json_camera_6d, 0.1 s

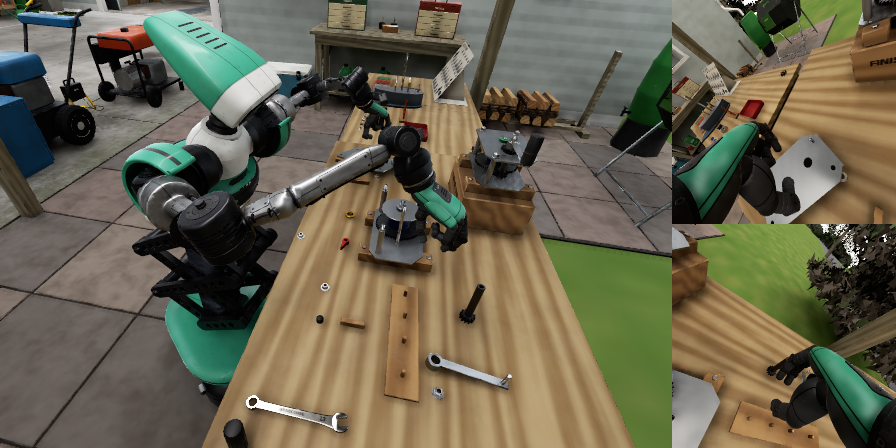R 196 32 670, -6 78 63, 94 26 -24, 27, tips 15 26 124, 24 68 126, 6 68 125, -10 40 66, -21 39 60. L 134 -293 1149, -5 78 62, -76 37 -53, 25, tips 17 -19 106, 16 -75 107, 6 -44 75, -10 -40 66, -22 -39 60. Base. Camera 1447, 5 -78 -62
{"right": {"position": [0.196, 0.032, 0.670], "rotation": [0.346, -0.572, 0.744, 0.936, 0.260, -0.236], "gripper": 0.027, "thumb": [0.015, 0.026, 0.124], "index": [0.024, 0.068, 0.126], "middle": [0.006, 0.068, 0.125], "ring": [-0.010, 0.040, 0.066], "little": [-0.021, 0.039, 0.060]}, "left": {"position": [0.134, -0.293, 1.149], "rotation": [0.644, 0.500, -0.578, -0.763, 0.369, -0.531], "gripper": 0.025, "thumb": [0.017, -0.019, 0.106], "index": [0.016, -0.075, 0.107], "middle": [0.006, -0.044, 0.075], "ring": [-0.010, -0.040, 0.066], "little": [-0.022, -0.039, 0.060]}, "base": [0.000, 0.000, 0.000]}

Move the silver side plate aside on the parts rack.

{"right": {"position": [0.226, 0.055, 0.660], "rotation": [0.345, -0.572, 0.744, 0.937, 0.253, -0.240], "gripper": 0.029, "thumb": [0.015, 0.026, 0.124], "index": [0.024, 0.069, 0.126], "middle": [0.006, 0.069, 0.125], "ring": [-0.010, 0.040, 0.066], "little": [-0.021, 0.039, 0.059]}, "left": {"position": [0.135, -0.293, 1.149], "rotation": [0.644, 0.501, -0.578, -0.763, 0.368, -0.531], "gripper": 0.025, "thumb": [0.017, -0.020, 0.106], "index": [0.016, -0.075, 0.108], "middle": [0.006, -0.043, 0.074], "ring": [-0.010, -0.040, 0.066], "little": [-0.021, -0.039, 0.060]}, "base": [0.000, 0.000, 0.000]}
